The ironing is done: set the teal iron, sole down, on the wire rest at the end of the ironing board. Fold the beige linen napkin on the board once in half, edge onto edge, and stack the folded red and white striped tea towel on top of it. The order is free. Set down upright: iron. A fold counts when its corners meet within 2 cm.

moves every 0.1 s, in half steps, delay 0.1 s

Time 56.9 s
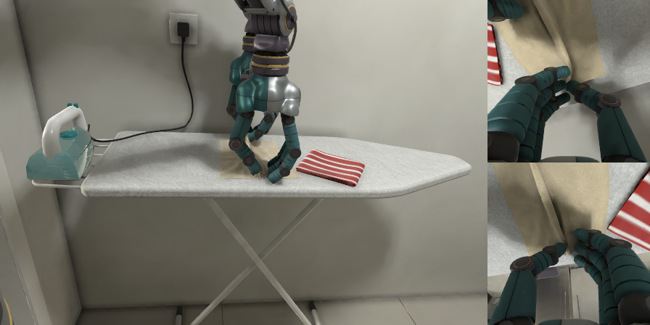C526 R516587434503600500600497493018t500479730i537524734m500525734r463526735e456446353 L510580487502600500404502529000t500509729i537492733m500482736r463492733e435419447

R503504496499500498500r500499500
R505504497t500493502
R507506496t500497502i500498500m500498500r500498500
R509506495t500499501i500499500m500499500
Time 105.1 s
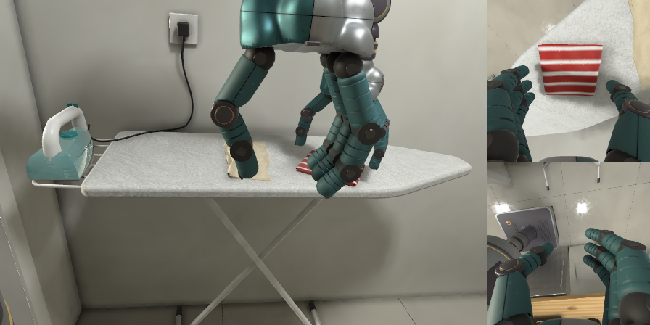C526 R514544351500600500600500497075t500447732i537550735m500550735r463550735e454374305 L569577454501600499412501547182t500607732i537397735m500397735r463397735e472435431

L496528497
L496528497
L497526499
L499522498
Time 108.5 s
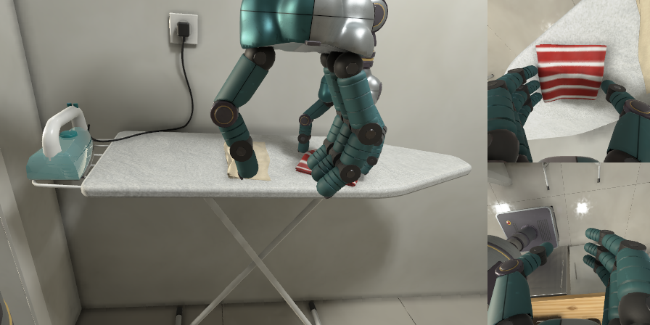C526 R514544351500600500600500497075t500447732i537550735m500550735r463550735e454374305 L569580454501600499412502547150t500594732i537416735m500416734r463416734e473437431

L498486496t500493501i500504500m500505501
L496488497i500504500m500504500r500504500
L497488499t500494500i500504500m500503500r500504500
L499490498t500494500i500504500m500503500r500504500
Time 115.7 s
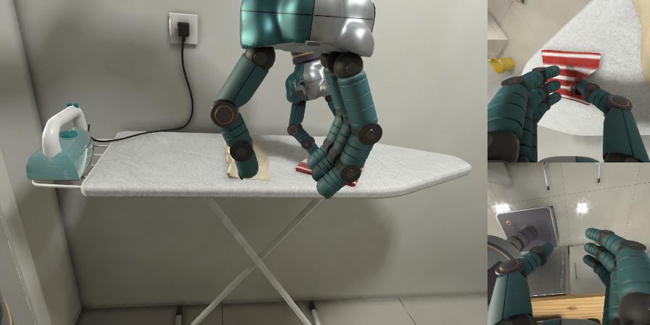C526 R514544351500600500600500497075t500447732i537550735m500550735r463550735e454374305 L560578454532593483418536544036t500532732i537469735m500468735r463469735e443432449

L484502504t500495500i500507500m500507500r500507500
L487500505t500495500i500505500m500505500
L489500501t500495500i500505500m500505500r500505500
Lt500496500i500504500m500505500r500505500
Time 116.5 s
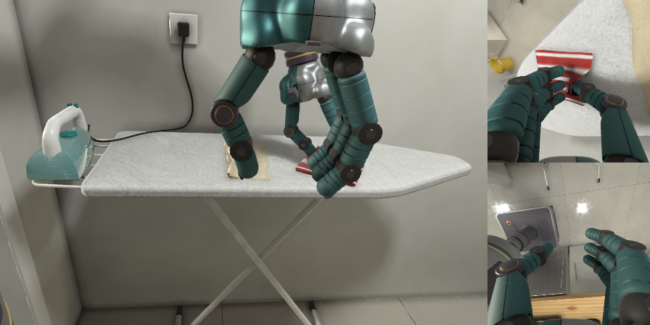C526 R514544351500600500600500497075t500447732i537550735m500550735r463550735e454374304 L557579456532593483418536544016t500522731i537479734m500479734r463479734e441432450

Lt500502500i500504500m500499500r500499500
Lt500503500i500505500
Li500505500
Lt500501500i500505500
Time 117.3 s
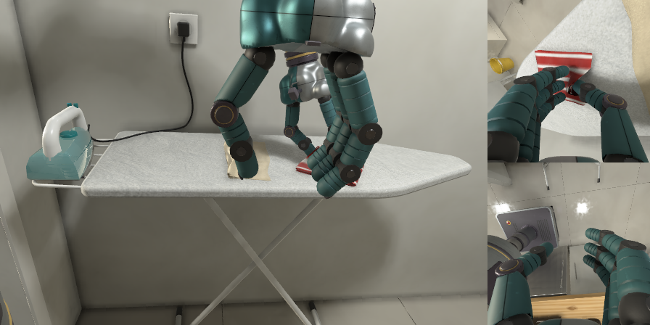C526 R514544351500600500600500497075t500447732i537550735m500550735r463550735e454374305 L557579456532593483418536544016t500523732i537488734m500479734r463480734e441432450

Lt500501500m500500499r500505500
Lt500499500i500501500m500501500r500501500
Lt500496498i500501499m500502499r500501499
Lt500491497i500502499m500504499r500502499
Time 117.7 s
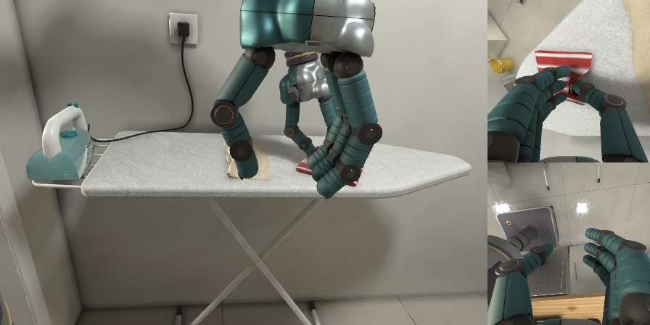C526 R514544351500600500600500497075t500447732i537550735m500550735r463550735e454374304 L557579456532593483418536544015t500523732i537491734m500480734r463483735e441432450

Li500503499r500503499
Lm500505498
Lm500506498r500504498
Lt500493497
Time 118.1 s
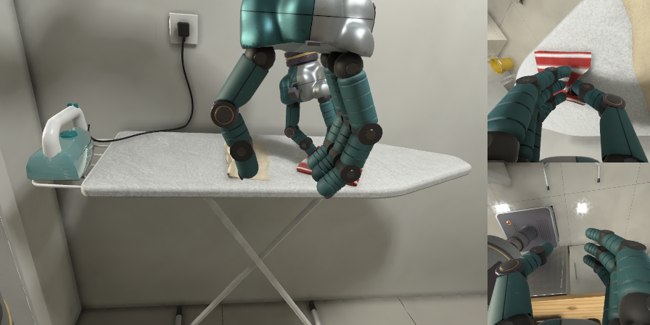C526 R514544351500600500600500497075t500447732i537550735m500550735r463550735e454374305 L557579456532593483418536544012t500520732i537493733m500479735r463482735e441432450

hold
hold
L497476499i500501499m500507498r500504499
L497456499t500493497
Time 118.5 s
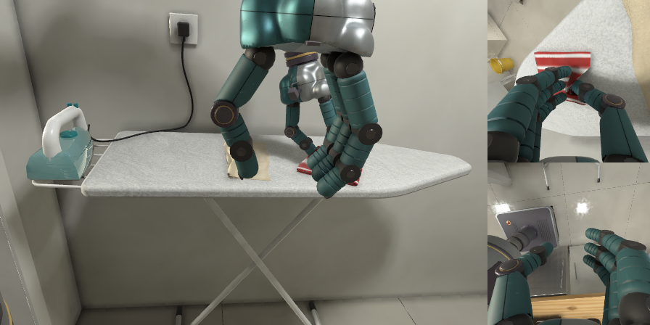C526 R514544351500600500600500497075t500447732i537550735m500550735r463550735e454374305 L557579456532593483418536544012t500520731i537494733m500479735r463483734e441432450

L499430498
L499416498
L499408498
L497410499
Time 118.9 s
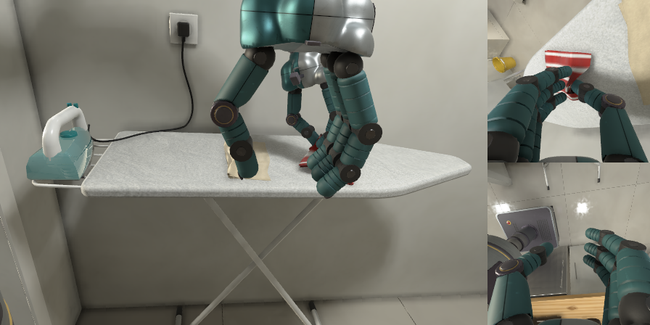C526 R514544351500600500600500497075t500447732i537550735m500550735r463550735e454374305 L557568456533593484418537544012t500520731i537495732m500479735r463483734e438424448

L495410498e485470492
L491414500
L476428501498492501500
L462448500498482501500
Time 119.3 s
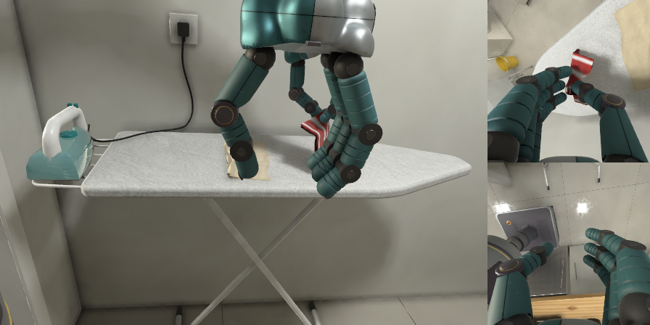C526 R514544351500600500600500497075t500447732i537550735m500550735r463550735e454375305 L556550456532593484418536544012t500520731i537495732m500479735r463483734e433414445

L443470499498472501500
L429488499498466501500
L420500499498462501500
L420502499498462501500
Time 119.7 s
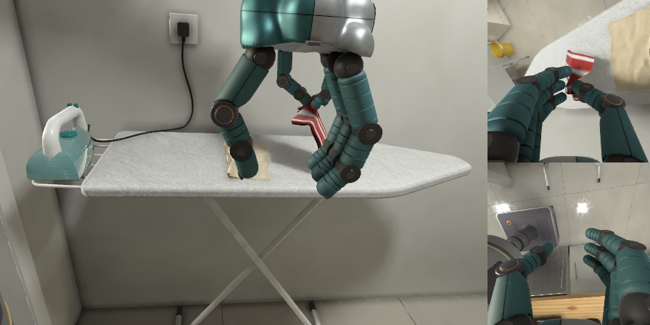C526 R514544351500600500600500497075t500447732i537550735m500550735r463550735e454375305 L546544457535593490411536528012t500520731i537495732m500479735r463483734e426401439

L426502501499466503500
L432502500499470503500
L450502499499476503500
L465500498499484503500
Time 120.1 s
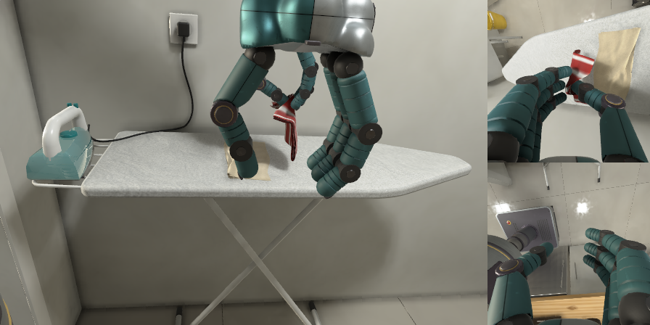C526 R514544351500600500600500497075t500447732i537550735m500550735r463550735e454375305 L531546457537593499407537504012t500520731i537495732m500479735r463483734e420390432

L483498498
hold
hold
L499494498
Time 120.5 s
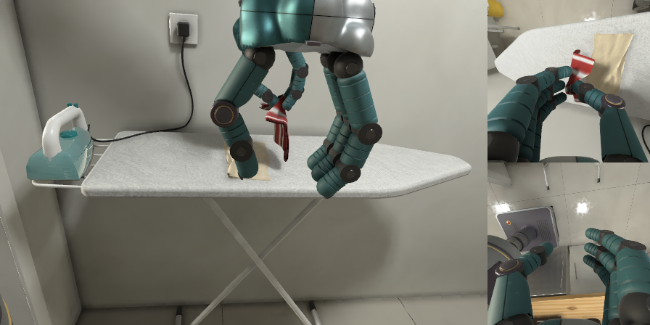C526 R514544351500600500600500497075t500447732i537550735m500550735r463550735e454375305 L527546458537593501407537497012t500520731i537495732m500479735r463483734e420387430

L496498497t500493498m500508497
L494512497
L491528496
L483536498
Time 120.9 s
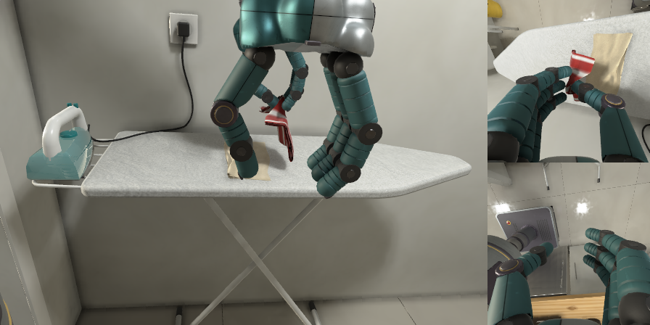C526 R514544351500600500600500497075t500447732i537550735m500550735r463550735e454375305 L526547458536593501407536497012t500520732i537495732m500480735r463483734e420388430

L473538496
L455534497
L445530495
L441532495
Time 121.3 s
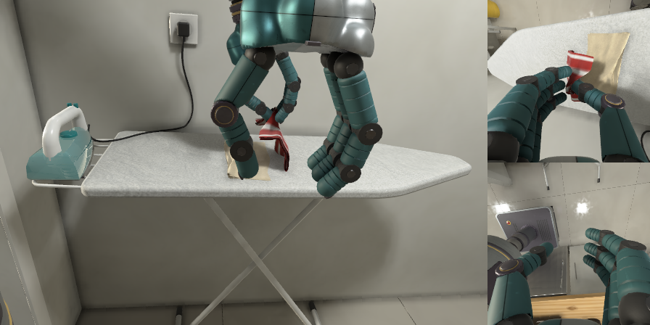C526 R514544351500600500600500497075t500447732i537550735m500550735r463550735e454375305 L522556458536593501407536497012t500520732i537495732m500480735r463483734e420391433

L443536494
L450538495499498498500
L452538496499498494500
L457540496499500489500
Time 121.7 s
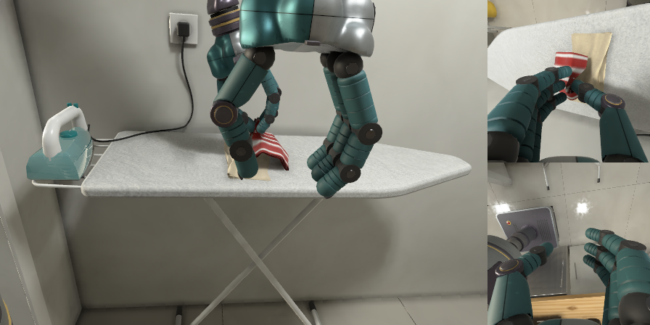C526 R514544351500600500600500497075t500447732i537550735m500550735r463550735e454375305 L511564457537593501407537497012t500520732i537495732m500480735r463483734e417392435

L457542496500500487500
L459542495500500487500
L461542495501500488500
L468536494501500488500
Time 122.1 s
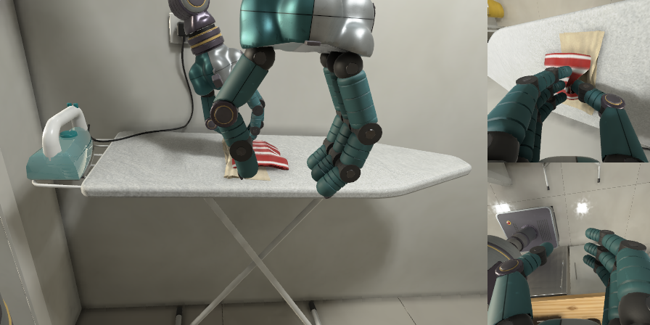C526 R514544351500600500600500497075t500447732i537550735m500550735r463550735e454375304 L502574457545589501411545497012t500520732i537495732m500480735r463483734e406402444

L475530495500500491500
L485514497
L494502497499500498500
hold
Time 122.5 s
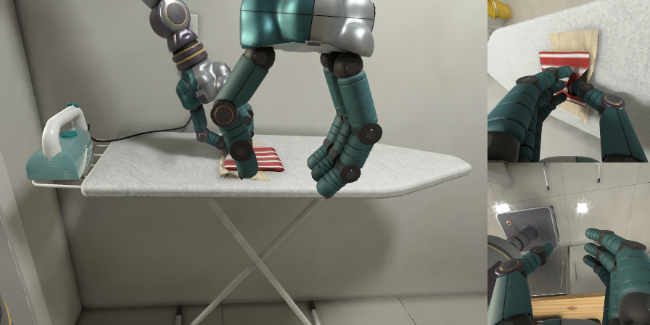C526 R514544351500600500600500497075t500447732i537550735m500550735r463550735e454375304 L498580457550587501413550497012t500520732i537495732m500480735r463483734e401407447

hold
hold
hold
Lt500497499m500504499r500501500
Lt500499500m500501500r500501500
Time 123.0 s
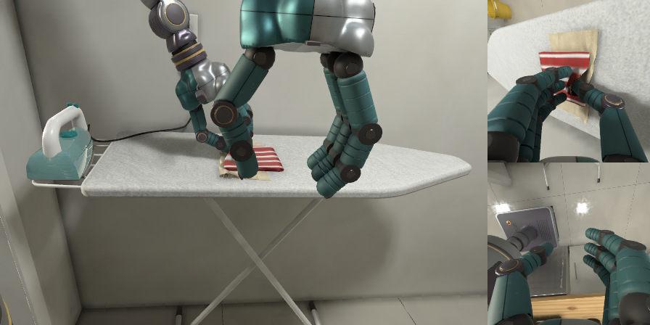C526 R514544351500600500600500497075t500447732i537550735m500550735r463550735e454375305 L498580457550587501413550497012t500520732i537495732m500480735r463483734e401407447

Lt500501500i500499500m500499500r500499500
L499496498502500499500t500502500i500498500m500498500r500498500
Lt500502499i500497500m500498499r500497499
Lt500503499i500496500m500497499r500497499
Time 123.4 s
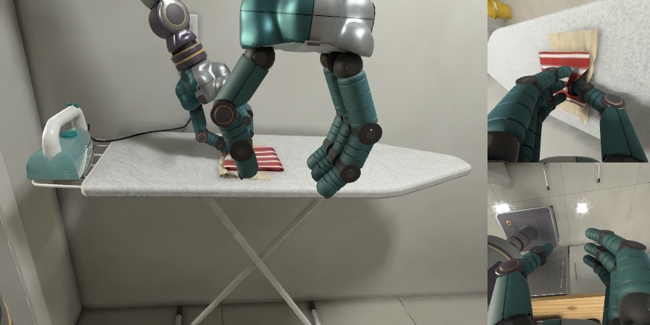C526 R514544351500600500600500497075t500447732i537550735m500550735r463550735e454375305 L498580457550587501413550497015t500521732i537494732m500478735r463482734e401407447

Lt500508500i500485501m500492500r500492500
Lt500511500i500480502m500490500r500489501
Li500482502m500494500r500492501
Lt500505500i500489501m500499500
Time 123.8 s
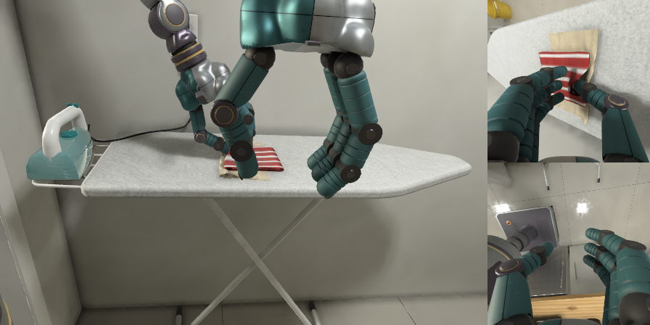C526 R514544351500600500600500497075t500447732i537550735m500550735r463550735e454375305 L498580457550587502414550497029t500528732i537481733m500471735r463474734e401407447

hold
Lr500499500
L494496497499500503500t500502500i500497500m500498500r500497500
L489494497500500509500r500497500
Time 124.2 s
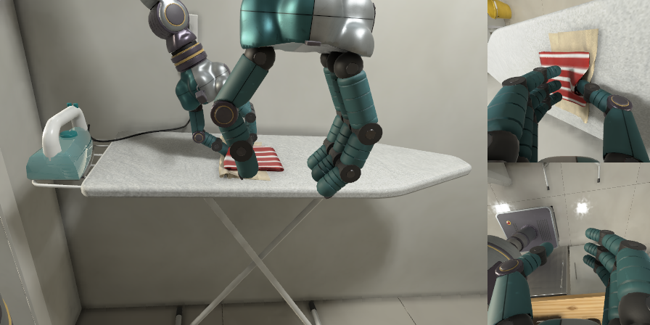C526 R514544351500600500600500497075t500447732i537550735m500550735r463550735e454375305 L498580457550587502414550497035t500533732i537470734m500470735r463470735e401407447

L483492498499500516500t500502500
L478490496498500526500
L471490497499500532500i500499500
L470488500501500536500
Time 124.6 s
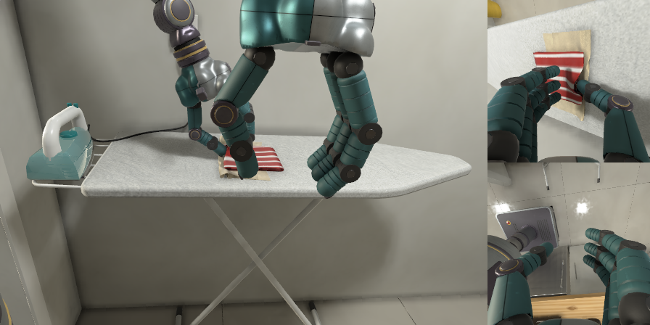C526 R514544351500600500600500497075t500447732i537550735m500550735r463550735e454375305 L495580456541591501409541497039t500535732i537468734m500468735r463468735e408402444

L469490501501500536500
L466492500500500534500e579482465
L466476500502500529500e550480471
L468446499502500521500e514464466
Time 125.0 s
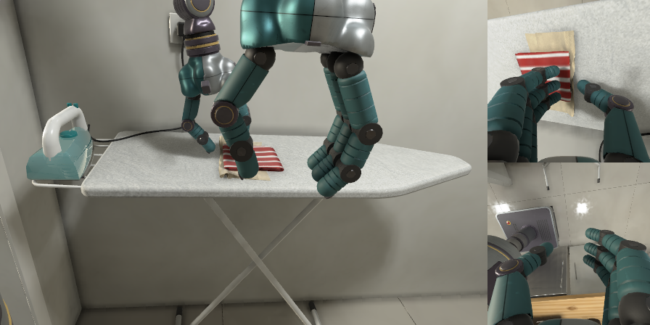C526 R514544351500600500600500497075t500447732i537550735m500550735r463550735e454375305 L488579456521598500402521497040t500535732i537467734m500467735r463467735e423395436

L468414499502500512500e480446458
L470398495
L471396497
L474404498
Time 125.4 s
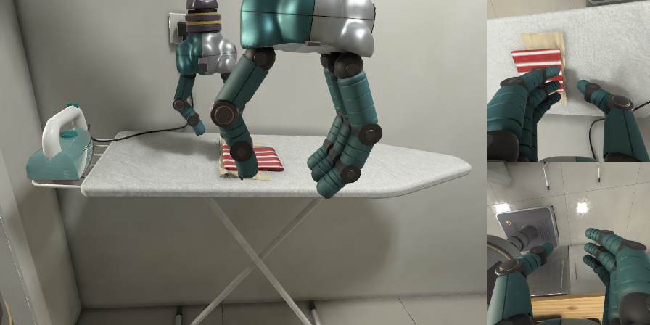C526 R514544351500600500600500497075t500447732i537550735m500550735r463550735e454375305 L481565456512599501401512497040t500535732i537467734m500467735r463467735e419384427

L478422498
L486444499
L493466499
hold
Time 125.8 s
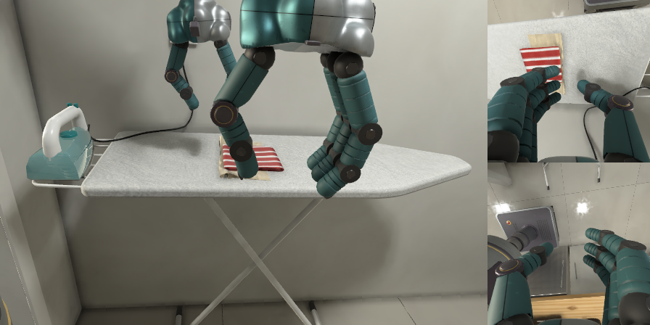C526 R514544351500600500600500497075t500447732i537550735m500550735r463550735e454375305 L477549456511599501401511497040t500535732i537467734m500467735r463467735e411374417

L497494499
hold
hold
R495502512t500506500i500494500m500495500r500494500 L506504511499502503500t500506500i500495500m500494500r500494500
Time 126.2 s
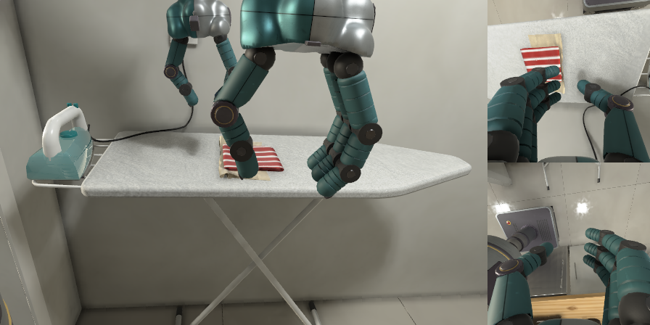C526 R514544351500600500600500497075t500447732i537550735m500550735r463550735e454375305 L477548456511599500401511497040t500535732i537467734m500467735r463467735e410373417

R491510530501500502500 L517514527500504504500t500510500i500490500m500490500r500490500
R485520558499500503500t500506500i500494500m500495500r500494500 L532528551500506509500
R483526575500500504500t500503499i500498499m500498499r500498499 L540538567502508512500
R479530588500500504500t500509498i500495499m500495499r500495499 L547546577502510512500
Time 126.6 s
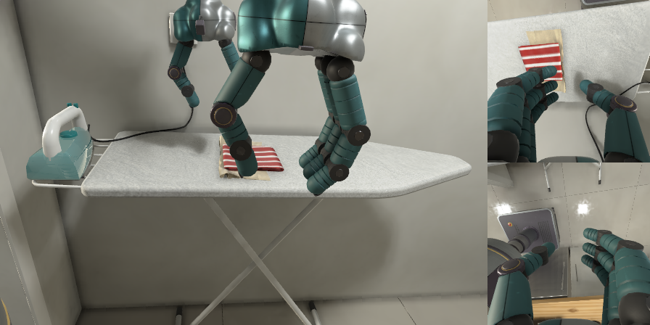C526 R513547357499600500600501497066t500452732i537545735m500546735r463545735e455378309 L480551462508600500400508499056t500543732i537459734m500459735r463459735e414378422

R478532591502500504500t500502500i500498500m500499500r500499500 L549548580503510514500
R473532595502500504500m500499500r500499500 L548548583505512513500
R473532595502500504500i500501500e498560564 L550546582505512513500
R475534594504500503500t500498500e499564562 L546544578506510511500
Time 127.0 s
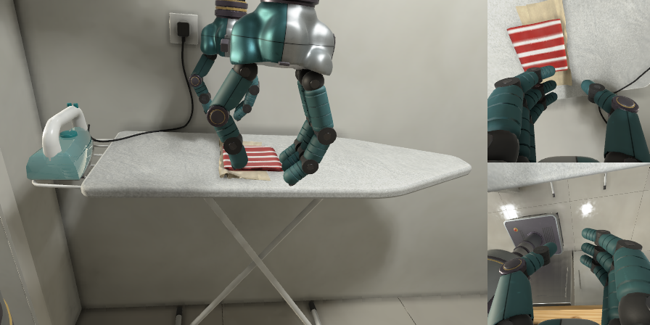C526 R509554376496600499600504497059t500456732i537542735m500543734r463543734e456388321 L490561478497600498400497507060t500545732i537457734m500457735r463458735e428395434

R475534594505500504500e502566555 L543540568507508510500
R477534594505500504500e506570554 L532530551508508507500
R478532595e505572552 L522516534506506503500
R475532594504500503500e506576549 L510504515
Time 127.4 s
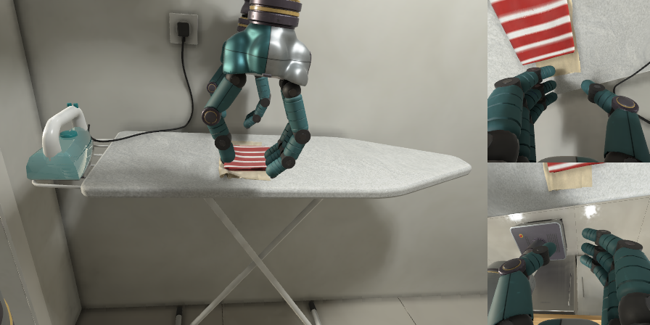C526 R504562399491600498600509496061t500455732i537543735m500543734r463542734e455405336 L499571494488599499402488514060t500545732i537457734m500457735r463458735e440414442

R474532593505500504500e504580546
R478530586e504578541
R481528576505502502500e504572534
R484520556e506556524
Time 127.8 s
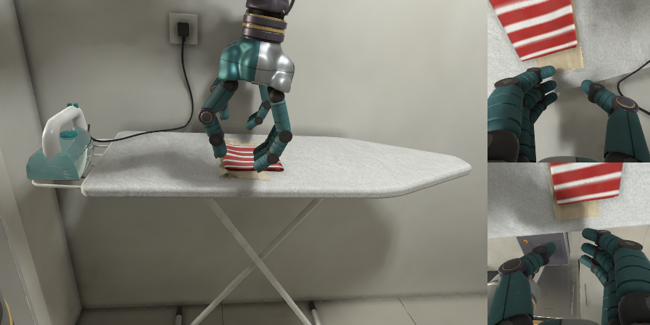C526 R500569416489599498599511496061t500455732i537543735m500543734r463542734e455417343 L500571495488599501402488514060t500545732i537457734m500457735r463458735e441414442

R490510537505500502500e506540515 L499494498
R495502516
hold
hold
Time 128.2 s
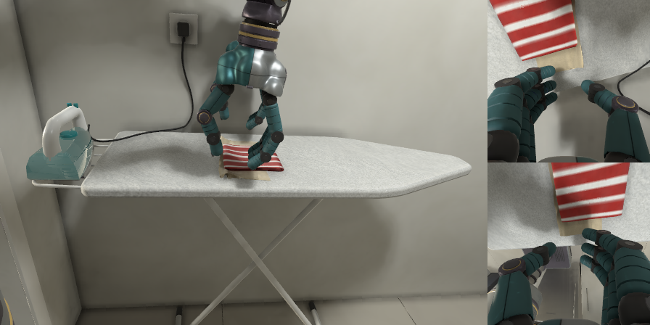C526 R498572425488599498599512496061t500455732i537543735m500543734r463542734e455425347 L500571495488599501402488514060t500545732i537457734m500457735r463458735e441413441

hold
R496514497 L496514497
R494532497 L495530498
R493542495 L493540499e507540517
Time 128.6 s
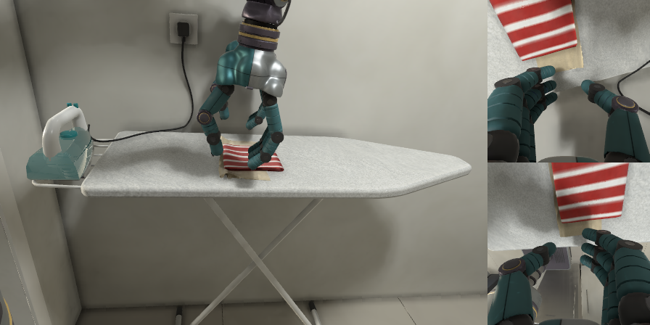C526 R498573425488599500599512496061t500455732i537543735m500543734r463542734e455425347 L500572495488599501402488514060t500545732i537457734m500457735r463458735e441414442

R496536497 L496536500e506538515
R497528495 L496528497e507532512
R497524495 L495522496e509528509
R498520496 L497520495e509526509
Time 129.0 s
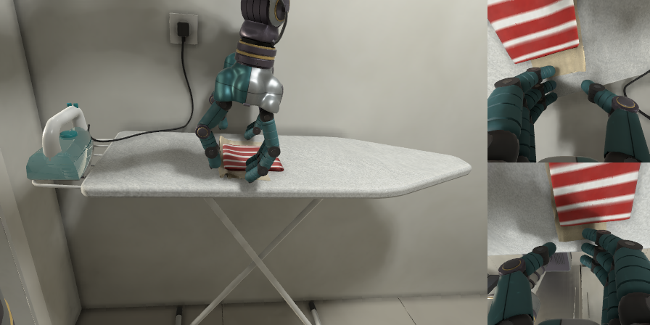C526 R497581425487599499599513496061t500455732i537543735m500543734r463542734e456430349 L499581495488599501402488514060t500545732i537457734m500457735r463458735e442419444

R499518498 L498520496e511528508
R499510498 L499510498e506520506
Le503516505
hold
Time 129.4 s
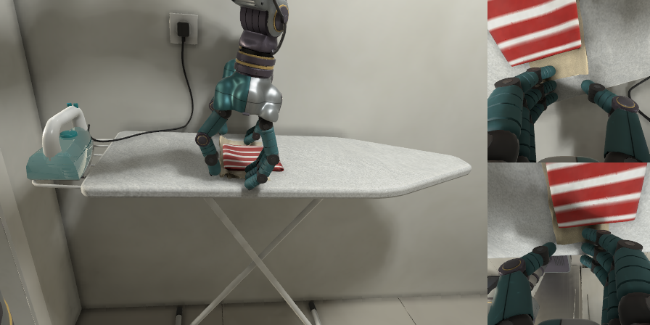C526 R497585425488599500599512496061t500455732i537542734m500543734r463542734e457433349 L499584495488599501402488514059t500545732i537458734m500458734r463459734e443422445

Lr500498501
Ri500501501 L499500498501500502500i500499501
R505498497 L504498498m500498501r500497501
R514496497i500502501 L512496498
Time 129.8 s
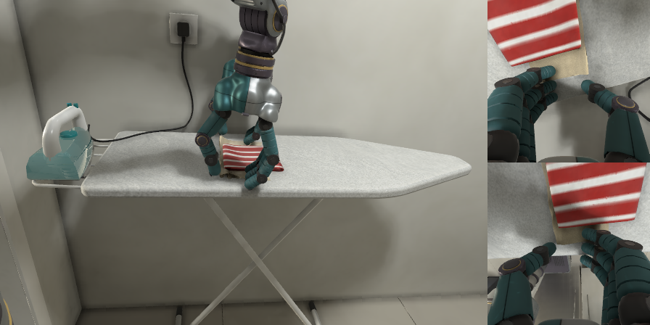C526 R497585425488599500599512496061t500455732i537542734m500543734r463542734e456433349 L499584495489599501402489514059t500545732i537458734m500458734r463459734e443422445

R521496498 L520496499
R524496499 L526496498m500499500r500497500
R524496499 L527496499
R523492497i500503501 L526494498
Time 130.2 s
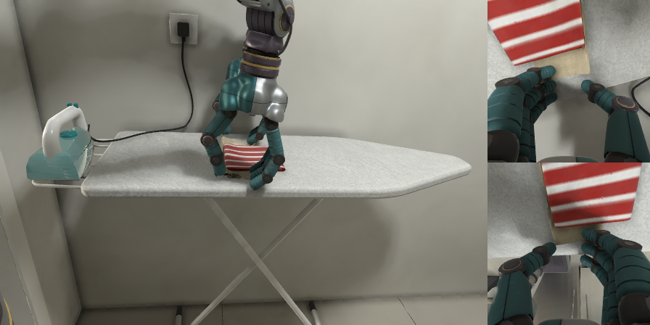C526 R501585425488599500599512496061t500455732i537541734m500543734r463542734e459435349 L503584495488599501402488514060t500545732i537458735m500457735r463457735e445423444

R514478497 L520484499
R509458500t500497500i500506500m500502500r500503500 L512470498t500503500i500496500m500497500r500497500
R519444501502500495500t500492500i500507499m500507500r500508500 L512454498500504496500t500508500i500492500m500493500r500494500
R536444499501500488500t500493500 L519444497498508492500
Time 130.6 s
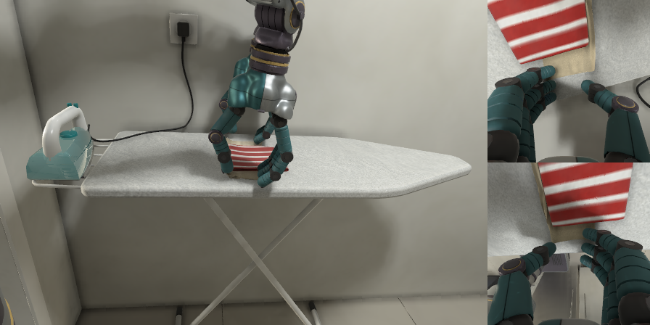C526 R505582425488599500599512496062t500454732i537545735m500543734r463543734e461434348 L507582496488599501402488514061t500546732i537456735m500456735r463455735e447424443

R552452500500500487500 L530448498498514488500
R560460502499500485500i500501500 L542460498497516486500
R553472502498500488500 L540472499497514486500
R534482500498500492500 L529480498497510490500
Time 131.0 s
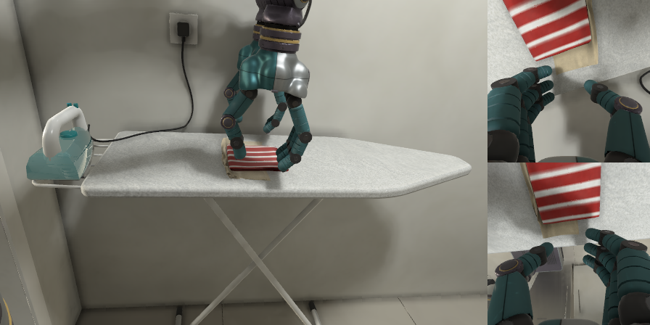C526 R515572425496600500600504496074t500448732i537550734m500550734r463550734e459430347 L514572495496600501403496523074t500553732i537450735m500450735r463450735e444418443

R517490498 L511488499
R504492498501500497500
L498496496499500498500
hold
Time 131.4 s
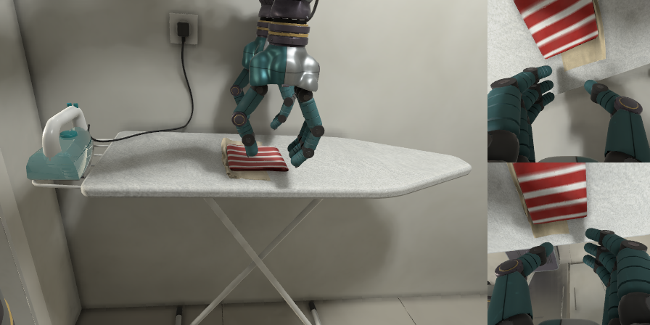C526 R520570426499600499600501496075t500448732i537550734m500550734r463550734e460431347 L518570496500600500404500527075t500553732i537450735m500450735r463450735e442418443

hold
hold
hold
R490500494500494500500t500505500i500495500m500496500r500495500 Lt500505500i500495500m500495500r500495500
R480506492499488503500 Lt500511500i500489500m500489500r500489500
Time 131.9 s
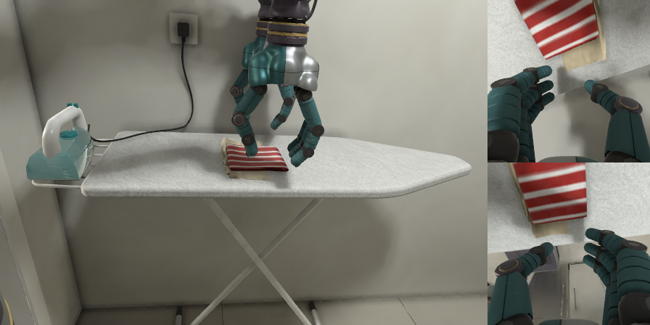C526 R520570426500600500600500496075t500448732i537550734m500550734r463550734e459430347 L518570495500600499404500527075t500553732i537450735m500450735r463450735e442418444

R470514491499480507500t500505500m500496500 Lt500514500i500486500m500486500r500486500
R462518488498476510500t500504500i500496500m500496500r500496500 L498496496t500511500
R456522485499472512500i500499500m500499500r500499500 L505500484
R454522486499470512500t500510498i500495499m500496499r500495499 L511506469501500497500
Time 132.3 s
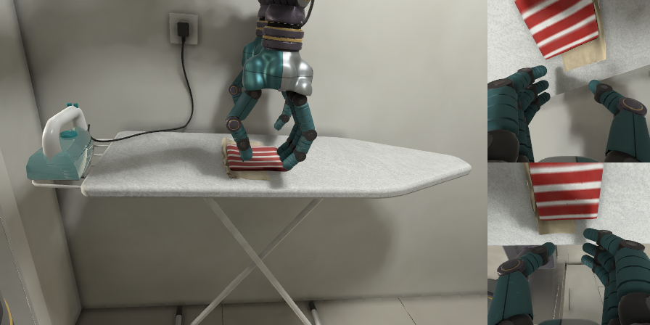C526 R515573425496600499600504509065t500453732i537545734m500546734r463545734e460431346 L518570495500600499404500527100t500565732i537437735m500437735r463437735e442418444

R462520488498472510500t500502500i500499500m500500501r500499500 L517510455
R470518491497478508500t500507499i500496500m500496500r500496500 L518510452501500497500
R480516492498488505500t500497501i500500501m500499501r500500501 L520510451e512512501
R489518492m500499500 L517512455498500496500e508514503
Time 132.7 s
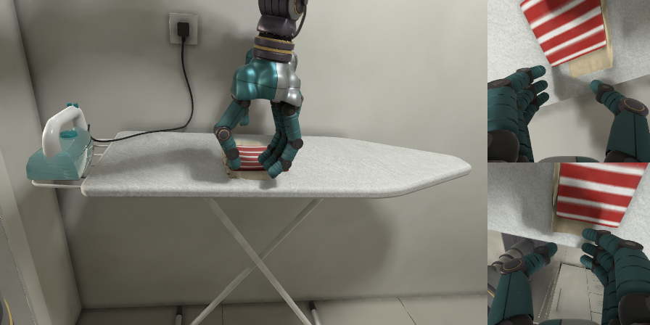C526 R507578423490599496595511528058t500458731i537542734m500544735r463542734e462433346 L521573488502600500404502527104t500567732i537435735m500435735r463435735e444417442

R494520497501500502500 L513516464e511518503
R495522496i500501500 L507518474
R498520496 L503520485
R497518499t500499500 L501522493
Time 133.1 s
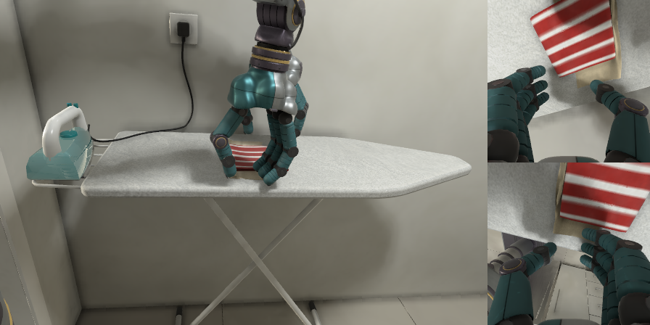C526 R506584422488599495595513530059t500456732i537542735m500542735r463542735e463437347 L525578481503600499404503527104t500567732i537435735m500435735r463435735e446418442

R497510499 L497524499
L497522499
Rr500501500 L496522497
L498518496
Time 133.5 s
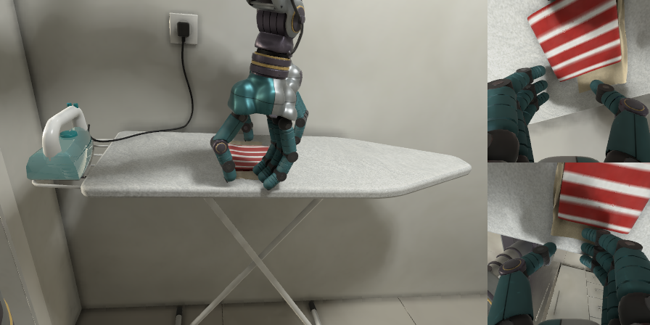C526 R506585422489599496595512530059t500455732i537542734m500542734r463542735e464437347 L525583480503600499404503527104t500567732i537435735m500435735r463435735e447422442

Ri500502501 L497510499
Rm500501500 Lt500501500
Rr500501500
Ri500502501
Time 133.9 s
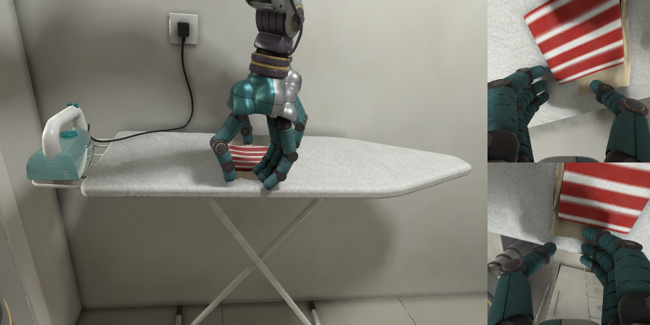C526 R506585422489599496595512530060t500455732i537542734m500542734r463542735e463437347 L525585480502600499404502527104t500567732i537435735m500435735r463435735e448423443

Lt500498500i500502500m500502500r500502500
Ri500503501r500502500 L495500498t500496500
L493500499t500498500
L493500499500502496500
L493500499t500493500i500504500m500504500r500504500
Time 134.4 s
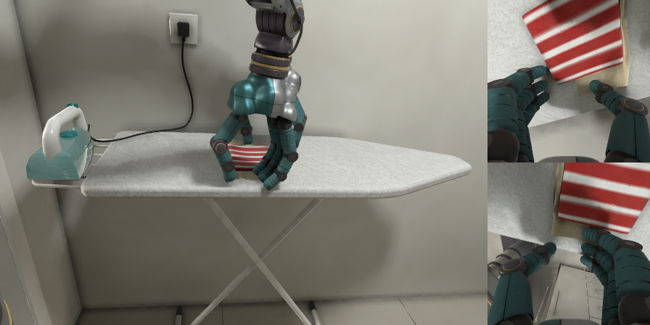C526 R506585422489599496595512530060t500455732i537542734m500543734r463543734e463437347 L524585481502600499404502527100t500565731i537436735m500437735r463437735e448423443

L491500500t500498501i500502500m500502500r500502500
Ri500503501 L489502501t500495501i500505500m500505500r500505500
L491502500t500495501i500500499m500505500r500505500
Rr500500501 L491502500m500505500r500505500
